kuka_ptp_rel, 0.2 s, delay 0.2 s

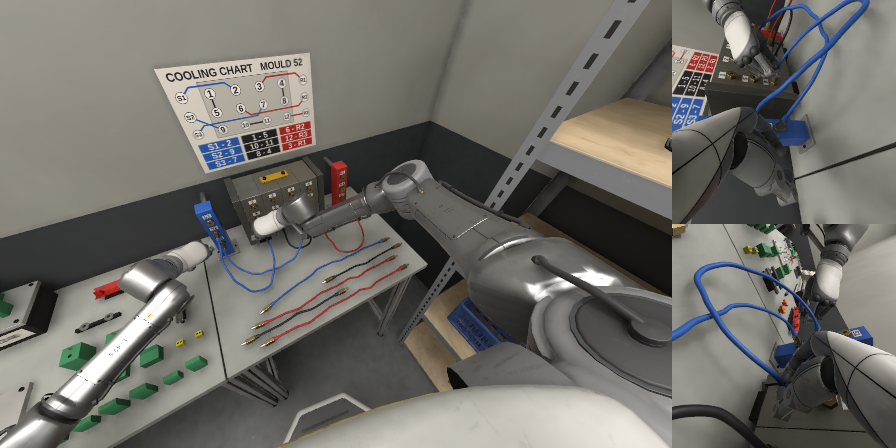R joints 72 28 -106 68 14 7 27, 730 53 77, 52 17 -83, -15 98 11, 0, tips 18 40 121, 20 60 123, 7 49 68, -12 47 61. L joints 19 41 -37 105 13 -44 -15, 680 275 94, 57 34 -75, -55 84 -4, 11, tips 16 -31 122, 18 -71 124, 7 -47 81, -11 -43 71. Torso joints 874. Base. Camera 130 -25 713, 65 -22 -73, -32 -95 0

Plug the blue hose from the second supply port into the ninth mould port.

R: PTP_REL {A1 -0.31, A2 0.56, A3 0.45, A4 1.27, A5 -0.46, A6 -0.85, A7 -0.12}
L: PTP_REL {A1 -0.07, A2 0.03, A3 0.03, A4 0.15, A5 -0.07, A6 -0.06, A7 0.04}
L: GRIP(10.8)
